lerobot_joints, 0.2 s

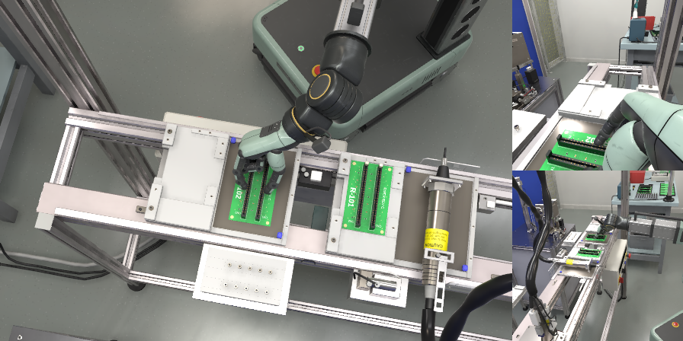R joints -40 94 99 97 -39 -62 107, 674 397 896, 41 41 -82, 70 -71 0, 18, tips 16 24 124, 15 68 125, 7 45 63, -10 43 56. Torso joints 507. Camera 841 668 1985, -16 -26 -95, -82 57 -1
{"j1.pos": -40.2, "j2.pos": 93.6, "j3.pos": 99.4, "j4.pos": 97.2, "j5.pos": -39.5, "j6.pos": -62.3, "j7.pos": 106.5, "grip.pos": 18, "thumb_x.pos": 15.5, "thumb_y.pos": 24.0, "thumb_z.pos": 123.9, "index_x.pos": 14.9, "index_y.pos": 68.0, "index_z.pos": 125.2, "middle_x.pos": 6.5, "middle_y.pos": 45.3, "middle_z.pos": 62.6, "ring_x.pos": -9.9, "ring_y.pos": 43.0, "ring_z.pos": 56.0, "t1.pos": 506.6}

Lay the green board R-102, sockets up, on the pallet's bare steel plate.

{"j1.pos": -40.1, "j2.pos": 93.5, "j3.pos": 99.7, "j4.pos": 97.6, "j5.pos": -39.4, "j6.pos": -62.3, "j7.pos": 106.5, "grip.pos": 3, "thumb_x.pos": 16.7, "thumb_y.pos": 31.8, "thumb_z.pos": 123.0, "index_x.pos": 16.4, "index_y.pos": 60.6, "index_z.pos": 124.0, "middle_x.pos": 6.6, "middle_y.pos": 44.5, "middle_z.pos": 63.2, "ring_x.pos": -9.9, "ring_y.pos": 42.5, "ring_z.pos": 56.0, "t1.pos": 506.6}
